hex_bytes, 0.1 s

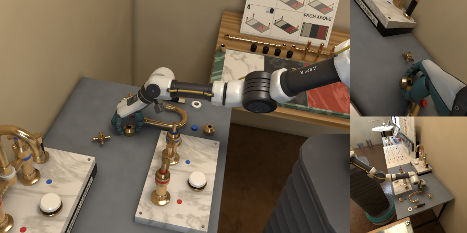R -82 922 900, 0 100 0, -99 0 -17, 38, tips 15 18 125, 24 70 126, 6 72 125, -10 40 66, -21 39 60. Base. Camera 938, 6 69 73, 100 -8 0

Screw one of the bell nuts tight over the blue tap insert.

800800800800800800C8C80B8657F37F47E68028007D97FD8008007E47FD7FE7DE800800800
